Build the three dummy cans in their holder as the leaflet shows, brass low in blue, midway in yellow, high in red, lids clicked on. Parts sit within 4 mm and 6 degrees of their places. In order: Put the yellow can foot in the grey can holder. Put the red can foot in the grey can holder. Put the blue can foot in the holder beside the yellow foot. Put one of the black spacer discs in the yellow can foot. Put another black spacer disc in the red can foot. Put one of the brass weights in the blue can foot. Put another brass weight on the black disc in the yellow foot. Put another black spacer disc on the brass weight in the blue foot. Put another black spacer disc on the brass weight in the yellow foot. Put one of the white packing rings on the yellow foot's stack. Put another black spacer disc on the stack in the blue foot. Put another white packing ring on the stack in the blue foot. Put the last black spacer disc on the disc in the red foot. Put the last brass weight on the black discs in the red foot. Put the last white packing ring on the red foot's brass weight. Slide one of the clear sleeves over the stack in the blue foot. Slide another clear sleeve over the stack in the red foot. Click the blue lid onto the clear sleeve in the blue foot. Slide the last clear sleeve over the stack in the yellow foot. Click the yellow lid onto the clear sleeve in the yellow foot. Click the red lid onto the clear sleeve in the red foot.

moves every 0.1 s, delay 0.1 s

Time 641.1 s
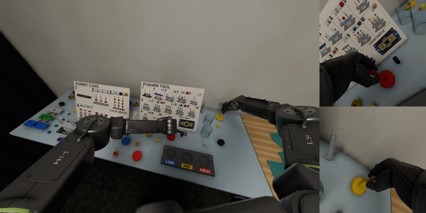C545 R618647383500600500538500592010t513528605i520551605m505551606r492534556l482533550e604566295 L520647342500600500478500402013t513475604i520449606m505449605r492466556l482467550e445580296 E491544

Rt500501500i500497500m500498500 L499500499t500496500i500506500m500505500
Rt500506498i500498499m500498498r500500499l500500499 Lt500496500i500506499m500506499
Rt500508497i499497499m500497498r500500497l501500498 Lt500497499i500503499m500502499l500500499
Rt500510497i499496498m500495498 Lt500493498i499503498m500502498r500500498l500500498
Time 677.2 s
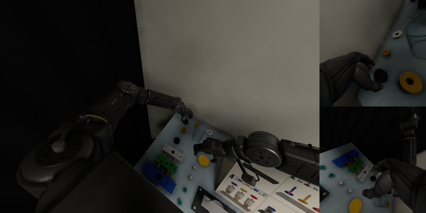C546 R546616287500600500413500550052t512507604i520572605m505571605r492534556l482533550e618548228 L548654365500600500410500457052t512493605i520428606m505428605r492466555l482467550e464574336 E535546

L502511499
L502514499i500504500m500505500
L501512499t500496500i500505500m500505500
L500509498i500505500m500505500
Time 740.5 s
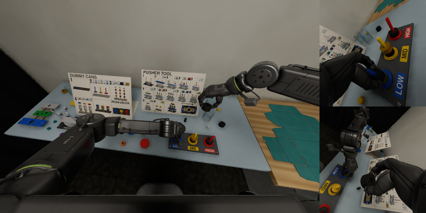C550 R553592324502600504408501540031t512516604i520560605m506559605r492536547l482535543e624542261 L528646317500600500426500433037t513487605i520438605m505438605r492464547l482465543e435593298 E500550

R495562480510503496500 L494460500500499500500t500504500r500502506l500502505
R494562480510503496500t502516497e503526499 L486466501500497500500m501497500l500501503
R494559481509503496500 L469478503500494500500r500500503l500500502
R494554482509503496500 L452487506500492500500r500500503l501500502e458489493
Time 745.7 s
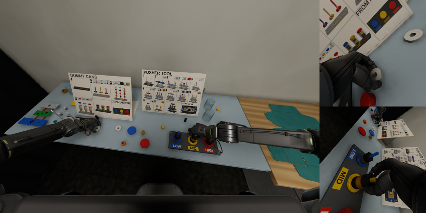C550 R551643314512597523411500546031t512516604i520560605m505559606r492536547l482535543e623562264 L396661336500600500487500401034t513487604i520441606m505440605r492466555l482467550e377571257 E500550

Lt501483497i499507499r500500497l501500498
Ll501500498
Rt501508499i500495499m500497499 L501497500t501485497m500507498r500500498l501500498
Rt499500500i501500500m500501500 L501492499r500500498l500500498
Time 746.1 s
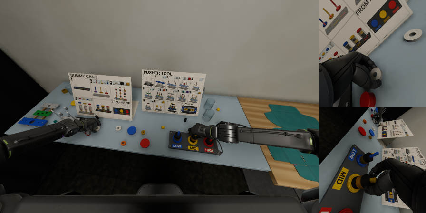C550 R551643314512597523411500546031t513516605i519560605m505559606r492536547l482535543e623562265 L395661336500600500487500401031t513485604i520441605m505440605r492466553l483467548e377571257 E500550

R501499500t500499500i500501500 L506484499500501500500r500500498l500500498
R501498499t500499500i500502500m500502500 L515476497500503500500
R501494499t500499500i500502500m500502500 L531472495500505500500r499500498l500500498
R500489499t500498500i500503500m500503500 L547472492500507500500
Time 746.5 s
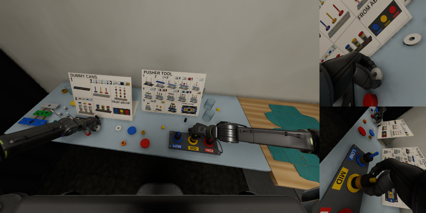C550 R551643314512597522411500546035t512514605i520561605m505560606r492536547l482535543e624562264 L398657336500600500486500401031t513484604i520441605m505440605r492466550l482467545e376568255 E500550

R501482499t500493500i500508500m500510500r500500502l500500501 L559475491500508500500
R502473499i500509500m500510500r500499503l500498504 L565479490500508500500r500499499l500499499
R508471503499500501500r500498504l500499503 L567483490500508500500
R519477509498500501500r500499505 L567485490500509499500e508507519
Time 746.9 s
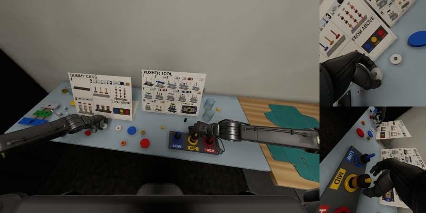C550 R552638314512597523411500546048t512508605i520569605m505569606r492535549l482534545e624559262 L415648333500600500477500403031t513484604i520441605m505440605r492466549l482466544e375567255 E500550

R534489516496500502500l500500501e506492483 L568486490500509499500
R547501523494500503500r500500503l500500502e505497485 L568486490500509499500i499508498r500499499l500499499
R555509527494500504500 L568487490500509500500
R558515529494500504500r500500502l501499503 L568488490500509500500
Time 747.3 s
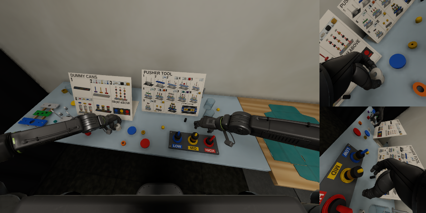C550 R561633319510598518411501546052t512506605i520572605m505572606r492534554l482533547e627556257 L439644330500600500468500405031t513484604i520441605m505440605r492465548l482465543e379571262 E500550

R559518530494500504500 L568488490500509500500
R558520530494500503500 L568488490500509499500
R557522529494500503500 L567487489500509499500e532517537
R557523528494500503500 L567487489500509499500e538516539
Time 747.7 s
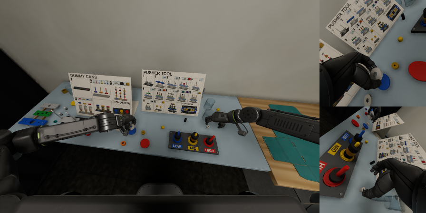C550 R581639329506599510411500546053t512506605i520572605m505572606r492534556l482532550e626558258 L462640327500600500458500409031t513484604i520441605m505440605r492465547l482465543e386577273 E500550

R554524527494500504500 L567487489500509500500e542514540
R550525526494500503500 L568487490500508500500e546514539
R540524521496500502500 L567488490500508499500e550512536
R527520514498500501500e482524522 L567488490500509499500
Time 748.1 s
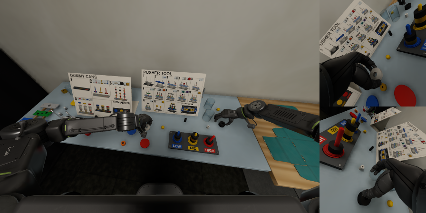C550 R600647339501600502411500546053t512506605i520572605m505572606r492534556l482532550e621564267 L485635323500600500449500414031t513484604i520441605m505440605r492465547l482465543e399582286 E500550

R515514506e488520512 L566488489500509499500
L566487488500509500500
L567487488500509499500
L567488489501509499500e563495523
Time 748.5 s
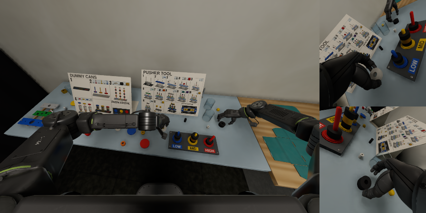C550 R608653342499600500411499546053t512506605i520572605m505572606r492534556l482532550e617571272 L508632320500600500440499420031t513484604i520441605m505440605r492465547l482465543e418585297 E500550

L567491490500508499500e563488521
L567494490501508499500e564488516
L565499490500508499500
L561505490501508499500
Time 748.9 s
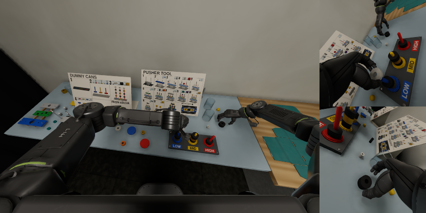C550 R608653342500600500411500546053t512506605i520572605m505572606r492534556l482532550e617571272 L532628317500600500432500426031t513484604i520441605m505440605r492465547l482465543e440583304 E500550

L549510492501507499500
L531514494e531512491
L515514497e516512492
R498499499 Le506508495
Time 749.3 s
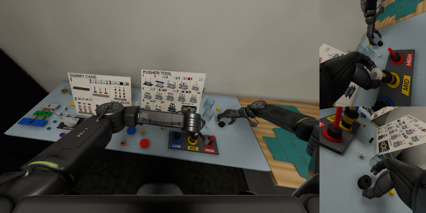C550 R607653342500600500411500546053t512506605i520572605m505572606r492534556l482532550e616571272 L550631314500600500426500432031t513484604i520441605m505440605r492465547l482465543e456584303 E500550

hold
hold
L499500499500500500500
hold
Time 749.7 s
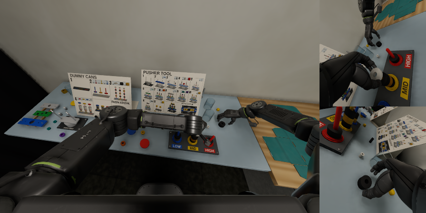C550 R607654342500600500411500546053t512506605i520572605m505572606r492534556l482532550e616571272 L552634314500600500426500432031t513484604i520441605m505440605r492465547l482465543e458586302 E500550

hold
hold
L498499499
R498498499
hold
R498498499
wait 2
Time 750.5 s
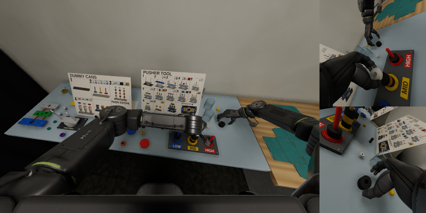C550 R607653342500600500411500546053t512506605i520572605m505572606r492534556l482532550e616571272 L551634314500600500426500433031t513484604i520441605m505440605r492465547l482465543e458586302 E500550

R498505498t500504500i500495500m500495500 L498501499
R498511498 L498504498
R498514498t500504500i500495500m500495500e493514503 L498509498
R499512498t500504500i500495500m500494500 L498514499
R499508498t500504500i500495500m500494500 L498514499
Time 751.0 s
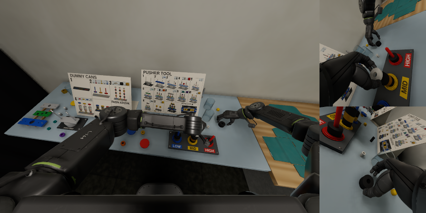C550 R607656342500600500411500546044t512510605i520567605m505567606r492534556l482532550e615573273 L551635314500600500426500433031t513484604i520441605m505440605r492465547l482465543e457587302 E500550

R499505498t500504500i500495500m500494500 L499512499e501512494
Rt500504500i500495500m500494500 L499507499e501511494
Rt500504500i500495500m500494499 Le501507496
Rt500501500i500499500m500498499
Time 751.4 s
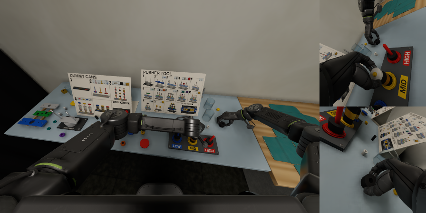C550 R607659342500600500411500546034t513514605i520561605m505560606r492534556l482532550e615575273 L551639314500600500426500433031t513484604i520441605m505440605r492465547l482465543e457590300 E500550

Rt500507499i500498500m500497499r500500499l500500499
Rt501514498i499496499m500495498r500500497l500500498
Rt501517496i499493498m500492497
Rt501516497r500500497l501500498
Rt501516496i499491498m500491497l501501498
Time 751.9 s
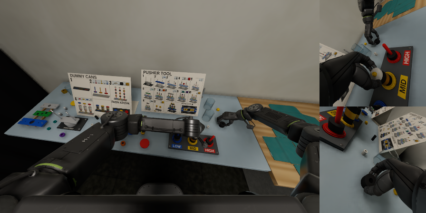C550 R607659342500600500411500546031t513515605i520560605m505559605r492534554l482533548e614575273 L551640314500600500426500432031t513484604i520441605m505440605r492465547l482465543e457591300 E500550

Rr500500498
Rr500500498l500500498
L498500498
Rr499500498l500500498 L497500498
hold
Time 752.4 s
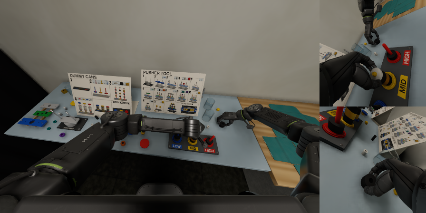C550 R607659342500600500411500546031t513515604i520559605m505558605r492534550l483533545e614575273 L551640314500600500426500432031t513484604i520441605m505440605r492465547l482465543e457591300 E500550

Rr500500498 L498499499
hold
hold
R499493499r500501499l500501499 Lt501493499i499504499m500504499
R497486498 L499498499t500499500i500500501m500501500
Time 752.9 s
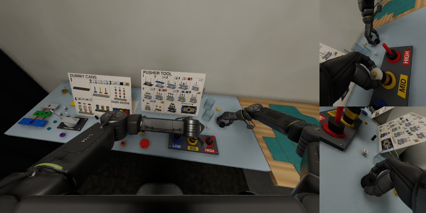C550 R607659342500600500411500546031t513515604i520559605m505558605r492534548l482533544e614575273 L551640314500600500426500432031t513484604i520441605m505440605r492465547l482465543e457591300 E500550

R489477496 Lt500501500i500499500m500499500
R478469492 L499496499t500501500i500499500m500498500
R463466487r499501499l500501499 L499491499t500502500i500498500m500498500
R451466483 L498486499t500503500i500497500m500497500
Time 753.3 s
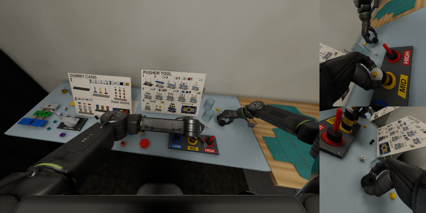C550 R603651341500600500411500546031t513515604i520559605m505558605r492535548l482534543e618571270 L551639314500600500426500433035t513486604i520439606m505439605r492465547l482465543e457591300 E500550

R442468481 L493480500t500508500i500490500m500491500r500501503l500501503
R439471480e508481489 L485478501t500506500m500491500
R437474479 L468482504r500502504l501502505
R436475479 L451490508r500500505l500500503
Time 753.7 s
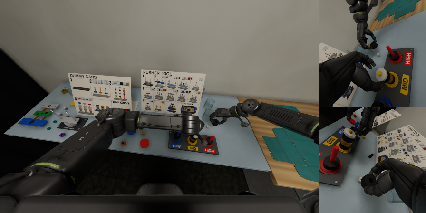C550 R584641335501600500411500546031t513515604i520559605m505558605r491535547l482535542e622563264 L548633314500600500426500433050t513493604i520430606m505430605r492466550l482466545e455589301 E500550

R435476479 L438498511r500500504l500500502e442494501
R435477479 L432504511l500500501e436493496
R435478478 L430508511r500500502l500500501
R435480478 L431511511t500499500
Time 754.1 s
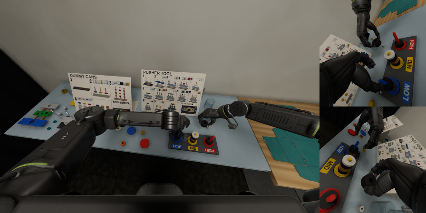C550 R562633328501600500411500546031t513515604i520559605m505558605r491535547l482535542e623559264 L528632318501600501426501433052t513494604i520429606m505429605r492466554l482466548e437587302 E500550

R435482478 L431513511l500500501
R435486478e485498529 L431514511l501501501
R438492479e480502533 L430514511
R444500481e478506533 L430514511
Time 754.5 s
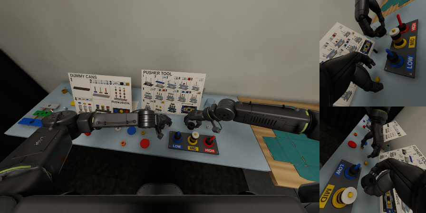C550 R541628321501600500411500546031t513515604i520559605m505558605r491535547l482535542e620558271 L504637323501600500426501433051t513493604i520429606m505429605r492466556l482467550e415585295 E500550

R459507486 L431513511
R475511491 L432513511e456480471
R489510495 L432513511
L432514511
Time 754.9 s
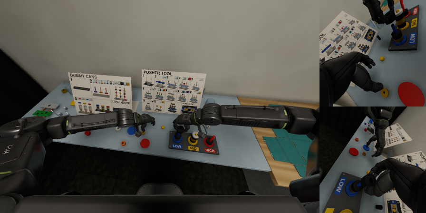C550 R528630317500600500411500546031t513515604i520559605m505558605r491535547l482535542e614560280 L481641327501600500426501433051t513493604i520429606m505429605r492466556l482467550e398580285 E500550

L432514511
L432514511
L432515511
L433516511
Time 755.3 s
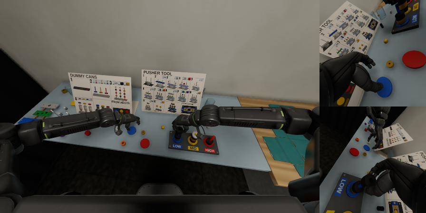C550 R527631317500600500411500546031t513515604i520559605m505558605r491535547l482535542e613562281 L458646331501600500426501433051t513493604i520429606m505429605r492466556l482467550e386573275 E500550

L437517511
L442518510
L456517507
L471514504
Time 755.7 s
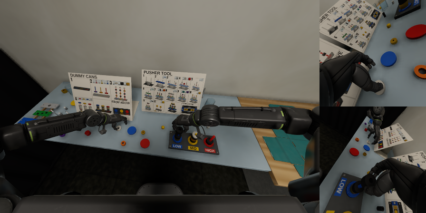C550 R527631317500600500411500546031t513515604i520559605m505558605r491535547l482535542e613562281 L436653335501600500426501432051t513493604i520429606m505429605r492466556l482467550e382570269 E500550

L486509502
Le502500504
hold
hold
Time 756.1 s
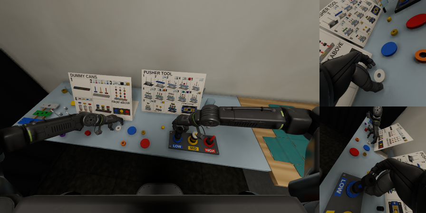C550 R527631317500600500411500546031t513515604i520559605m505558605r491535547l482535542e613562281 L431656336501600500426501432051t513493604i520429606m505429605r492466556l482467550e382571268 E500550

hold
hold
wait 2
R502500499 L502499499
hold
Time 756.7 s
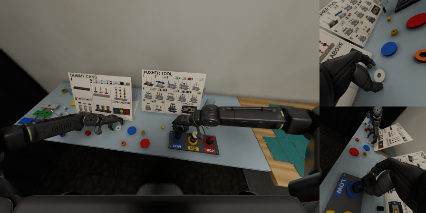C550 R527631317500600500411500546031t513515604i520559605m505558605r491535547l482535542e613562281 L431656336500600500426500432051t513493604i520429606m505429605r492466556l482467550e382570268 E500550

R502500499
hold
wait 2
R500502500 L501505499t500494500i499504500m500505500
R500504501 L501511499
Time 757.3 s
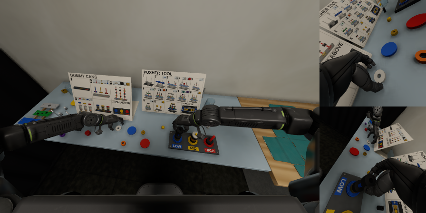C550 R528631317500600500411500546031t513515604i520559605m505558605r491535547l482535542e614561281 L431656336500600500426500432051t513493604i520429606m505429605r492466556l482467550e382570269 E500550

R500510500 L501514499t500495500i500504500m500505500
R500515500 L500512499t500496500i500505500m500505500
R500522499 L500508499t500496500i500505500m500505500
R500527498 Lt500496500i500506500m500505500
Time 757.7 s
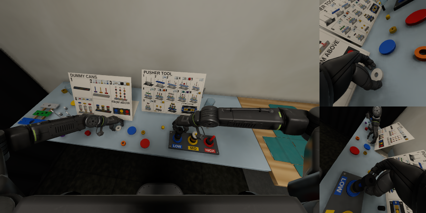C550 R528634317500600500411500546031t513515604i520559605m505558605r491535547l482535542e613563281 L431660336500600500426500432039t513487604i520434606m505435605r492466556l482467550e383572270 E500550

R500524498 L501502498t500496500i500506500m500505500
R500517499 Lt500501500i500502500m500503500
R500509499 Lt500495499i500503499m500502499r500500499
Lt501488498i499505498m500504498r500500498l500500498
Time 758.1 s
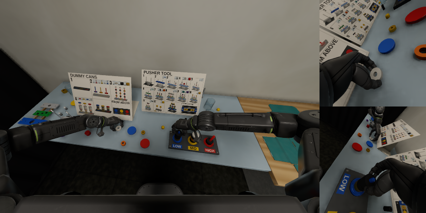C550 R527642317500600500411500546031t513515604i520559605m505558605r491535547l482535542e611568282 L431661336500600500426501432033t513485605i520439606m505439606r492466556l482467550e383573270 E500550

Lt501483497i499507498m500505498r500500497
L500500499m500506498l501500498
Li499508499r500500498l501500498
Lr500500498
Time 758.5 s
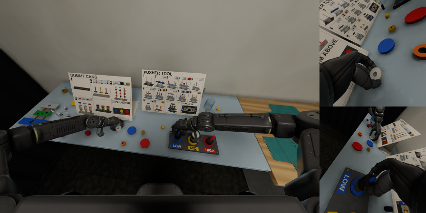C550 R527643318500600500411500546031t513515604i520559605m505558605r491536547l482535542e611568282 L431661336500600500426500432031t513484604i520440605m505440605r492466553l483467547e383573270 E500550

Rt500508499i499496499m500496499 L500497500r500500498l500500498
R500499499t499500500i500499500m500499500l501500500 L500492499
Rt500499500i500501500m500501500 L506483498r500500498l500500498
R501498499t500499500i500502500m500502500 L516475496
R501495499t500499500i500503500m500503500 L530471494r500500498
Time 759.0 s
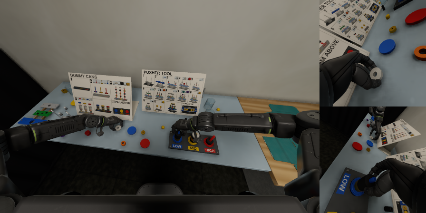C550 R527643317500600500411500546033t512513604i520559605m505559605r491536547l481535542e611568282 L432659336500600500426500432031t513483604i520440606m505440605r492467550l482467545e383572269 E500550

R501489498t500498500i500503500m500503500 L545471491
R501480498t500493500i500509500m500510500r500500502l501499503 L557473488
R501469498i500509500m500510500r500499503l500499502 L563476488r499499499l500499499
R506465491t500497500r500499506l501498505 L565479487
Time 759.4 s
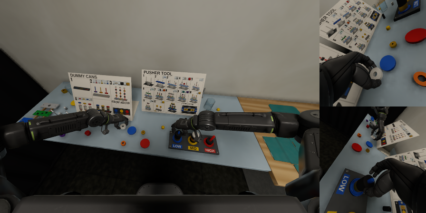C550 R528640317500600500411500546041t512510604i520564605m505564605r491536547l482535543e612566281 L445650333500600500426500433031t513483604i520440606m505440605r492467549l482467544e383569271 E500550

R514470479l500499503 L566481487e521513525
R525482465 L566483486e525513528
R533495454r500500502l500500501 L567484486r500499499l500499500
R536506449l501500501 L567484486
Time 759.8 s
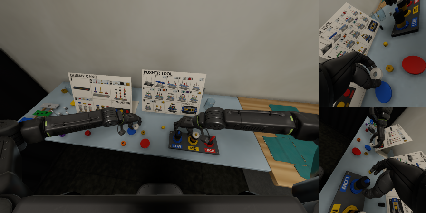C550 R532630312500600501411500546051t512507604i520571605m505571605r491534553l482533547e618561274 L467643329500600500426500432031t513483604i520440606m505440605r491466548l482466543e389573278 E500550

R536514449499500500500l501500501 L567484486
R529518457r500500501l500500501 L566485487
R520518470l500500502 L565486487e548512532
R510514483 L565486487
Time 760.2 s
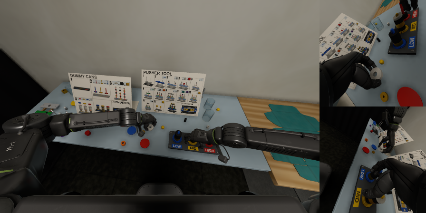C550 R543633296500600501411499546051t512507604i520571605m505571605r491534554l482533549e626561256 L490638325500600500426500432031t513483604i520440606m505440605r491465547l482465543e401579289 E500550

R504508493r500499501 L565487487
L564489487
L561491487
L551495488
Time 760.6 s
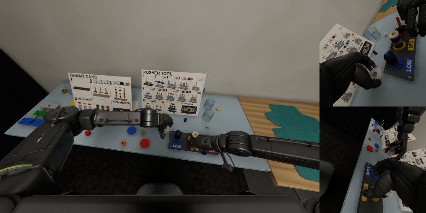C550 R546637292500600500411500546051t512507604i520571605m505571605r491534556l482533550e627561252 L513634321500600500426500432031t513483604i520440606m505440605r491465547l482465543e420583299 E500550

L537500490e537505508
L521502494
L509502497
hold
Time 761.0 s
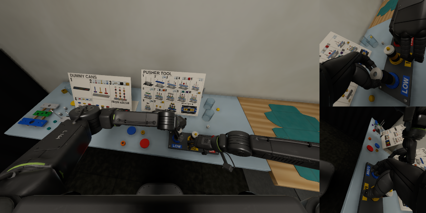C550 R546637292500600500411500546051t512507604i520571605m505571605r491533556l482533550e627561252 L527633318500600500426500432031t513483604i520440606m505440605r491465547l482465543e433585302 E500550

hold
L499499499
hold
Lt502485497m500506499r500499499
hold
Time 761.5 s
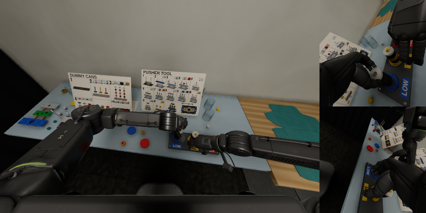C550 R546637292500600500411500546051t512507604i520571605m505571605r491533556l482533550e627561252 L528633317500600500426500433031t513483604i520440606m505440605r491465547l482465543e435585302 E500550

L498499499
R498500499 L497500499
hold
hold
